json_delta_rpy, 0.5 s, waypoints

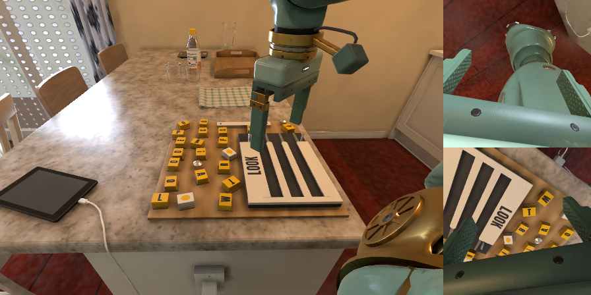R 312 -359 211, 0 0 -100, 0 100 0, 110. L 320 189 315, 0 0 -100, 0 -100 0, 110. Base. Head -45 36. Camera 154 -62 405, 57 -57 -59, -71 -71 0

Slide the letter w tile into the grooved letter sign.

{"right": {"position": {"x": 11.9, "y": 11.0, "z": -24.2}, "rotation": {"roll": 0.2, "pitch": 0.2, "yaw": -10.3}}, "left": {"position": {"x": 0.5, "y": 0.1, "z": -0.6}, "rotation": {"roll": -0.1, "pitch": -0.1, "yaw": 0.0}}, "base": {"forward": -0.1, "left": -0.5, "turn_left": 0.0}}
